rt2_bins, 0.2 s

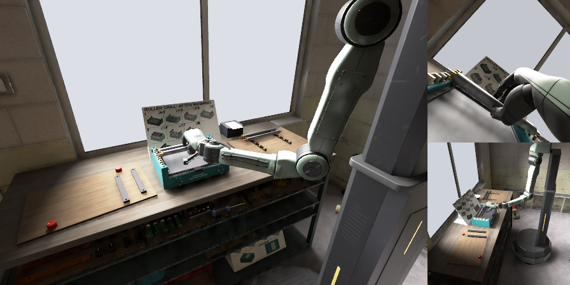R 582 325 136, 68 2 -73, 73 5 68, 16, tips 19 37 148, 31 72 150, 8 72 150, -14 51 68. Base. Camera -350 574 633, 83 -34 -44, -38 -92 -1

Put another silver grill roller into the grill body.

0 128 127 126 128 128 128 252 128 128 128 128 128 128 128 128 128 128 128 128 128 128 128
